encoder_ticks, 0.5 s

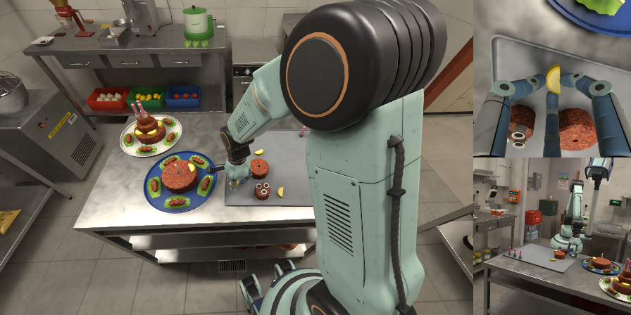R joints -9 19 121 -2 32 45, 386 62 887, 0 0 -100, 83 -56 0, 20, tips 0 -17 147, 17 10 147, -15 9 146. Torso joints 255. Base. Head -20 52. Camera 45 185 1497, 59 -21 -78, -34 -94 0
1949,2262,3422,2022,2408,2555,20,0,-17,147,17,10,147,-15,9,146,255,0,0,2048,1825,2634

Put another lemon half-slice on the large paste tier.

1838,2255,3309,2001,2531,2570,5,0,-14,145,12,6,145,-12,7,145,255,0,0,2048,1825,2634
